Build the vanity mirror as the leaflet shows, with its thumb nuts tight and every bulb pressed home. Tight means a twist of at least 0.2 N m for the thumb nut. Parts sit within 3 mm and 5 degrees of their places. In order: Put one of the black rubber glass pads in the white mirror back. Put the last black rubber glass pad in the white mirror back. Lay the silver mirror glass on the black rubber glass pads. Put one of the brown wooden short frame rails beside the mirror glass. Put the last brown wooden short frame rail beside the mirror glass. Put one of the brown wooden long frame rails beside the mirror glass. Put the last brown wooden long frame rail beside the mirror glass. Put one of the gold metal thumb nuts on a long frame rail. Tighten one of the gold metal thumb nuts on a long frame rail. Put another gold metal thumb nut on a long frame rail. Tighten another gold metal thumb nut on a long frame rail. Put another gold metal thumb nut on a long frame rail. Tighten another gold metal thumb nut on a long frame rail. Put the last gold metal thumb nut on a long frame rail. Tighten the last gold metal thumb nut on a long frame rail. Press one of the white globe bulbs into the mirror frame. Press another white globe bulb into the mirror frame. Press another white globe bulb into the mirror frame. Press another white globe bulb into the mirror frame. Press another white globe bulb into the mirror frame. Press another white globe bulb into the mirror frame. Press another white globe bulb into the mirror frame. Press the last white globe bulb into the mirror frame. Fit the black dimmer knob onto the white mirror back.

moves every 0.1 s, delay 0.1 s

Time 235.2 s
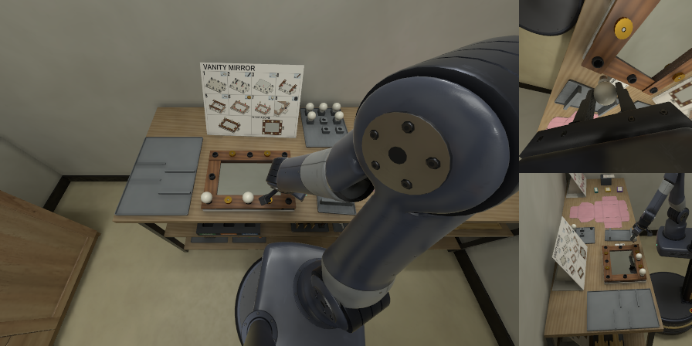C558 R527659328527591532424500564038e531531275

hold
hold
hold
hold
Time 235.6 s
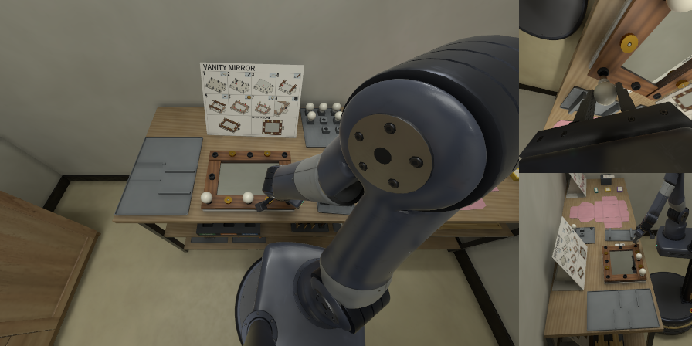C558 R526661325527591531424500565038e529531275

hold
R501501500
R501501501
hold
hold
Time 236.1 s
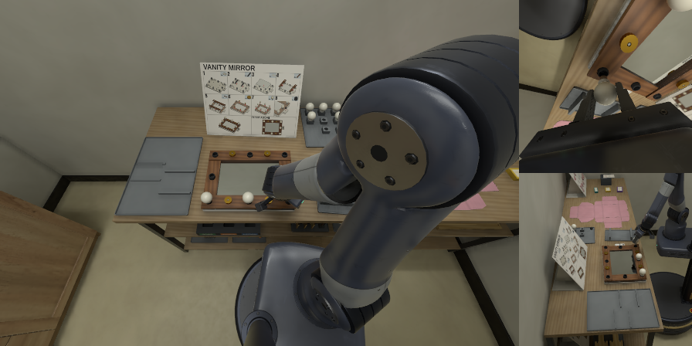C558 R526661325527591531424500565038e529531276

hold
R500503499
R500506500501500501500
R500507500
R501507500
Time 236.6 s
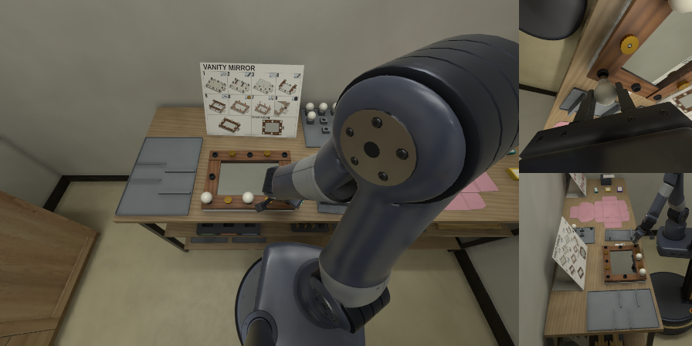C558 R526663325526591531424500565038e528532277

R501508500
R500509499
R501510499
R501510500
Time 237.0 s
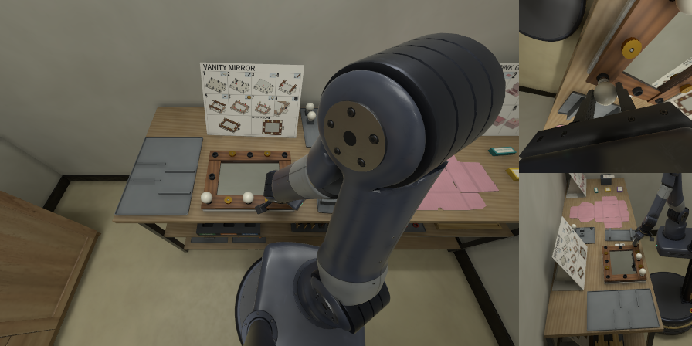C558 R526666325526591531424499565038e526533282

R501507499
hold
R501504499
R501502500
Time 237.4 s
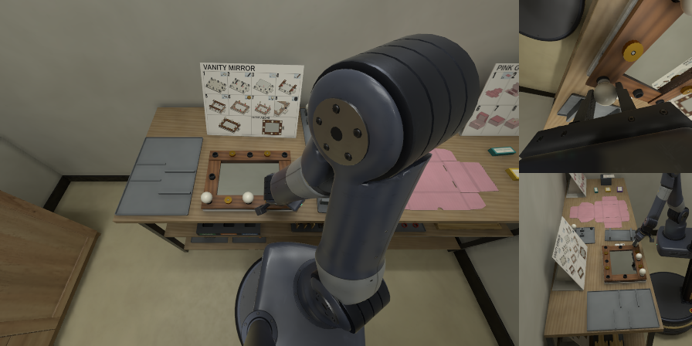C558 R525668325526591533424499565038e524534283

hold
hold
R501502500499500500519
hold
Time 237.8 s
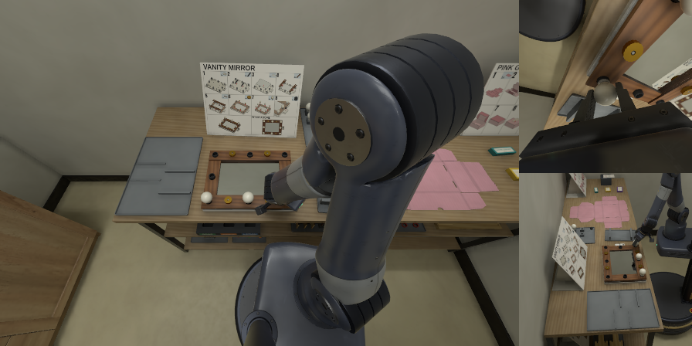C558 R526667325526591532424499565038e525534283

hold
hold
R501497499
R501488500
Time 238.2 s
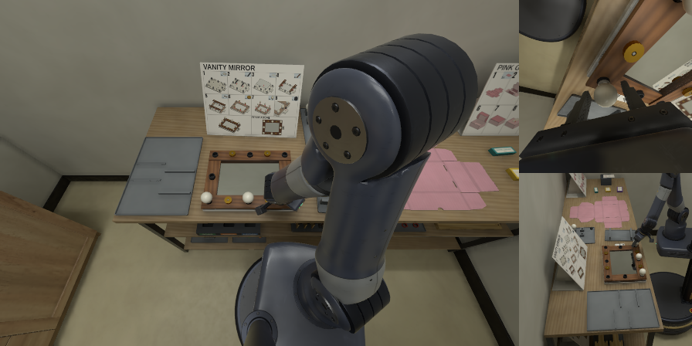C558 R526668325526591531424499565057e525534284

R502479503
R508472513500499500500
R517472525501497500500
R526482538501496500500
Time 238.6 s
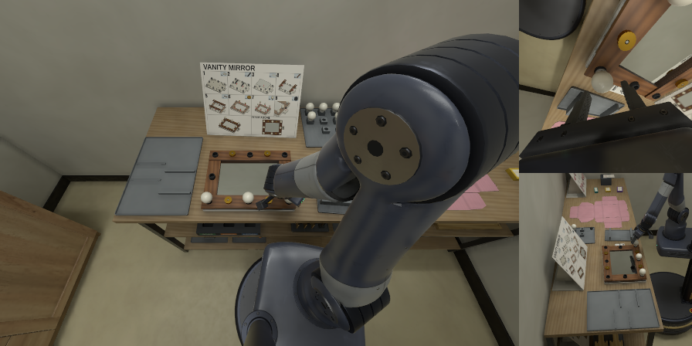C558 R527660328526591531424499565057e531531276

R532492547501495499493
R535498551501494499500
R535499553501493499500
R534501553501493499500
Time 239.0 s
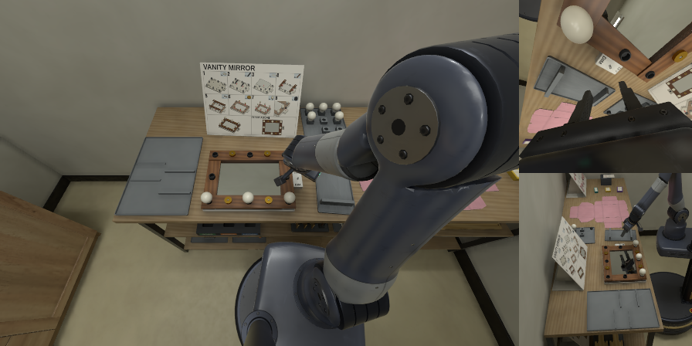C558 R540655347523591534419499559050e536532280

R532502551501494499500
R532502552502494499500
R533502553502494499500
R533501552501494499500
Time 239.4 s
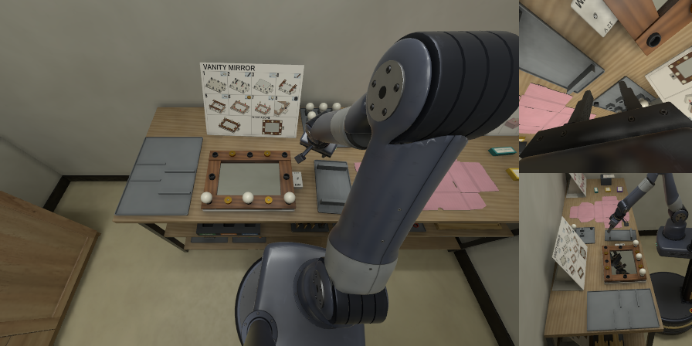C558 R554656370521590538414499551050e542537295

R533500553501493499500
R532500552502493499500
R533500553502494499500
R532500553502494499500
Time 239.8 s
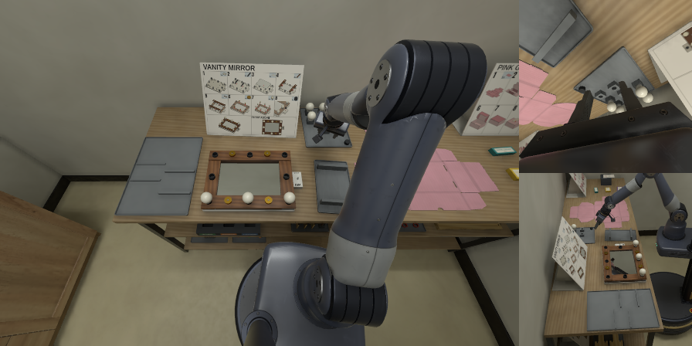C558 R568656393518590541409499542050e549546308

R531499551501494499500
R532499552501494499500
R533502552502494499500
R529511544502495499500
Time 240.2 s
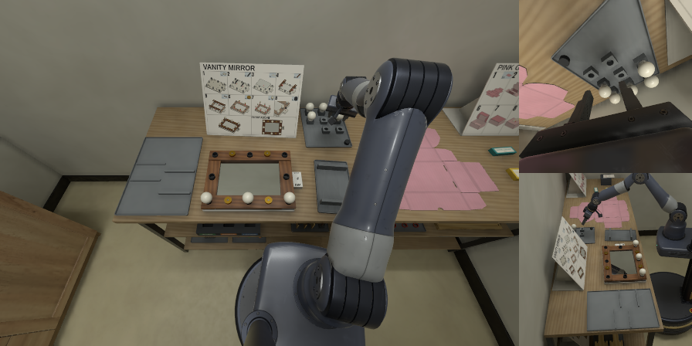C558 R582655417515589543406500533050e558559321

R522519534501496500500
R511523518501497500500
R503521505
R500512499
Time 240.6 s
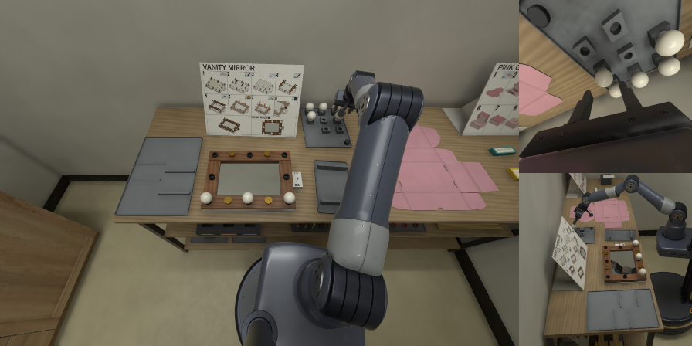C558 R592663432512588545404500527050e564576331

R500504499
hold
hold
hold
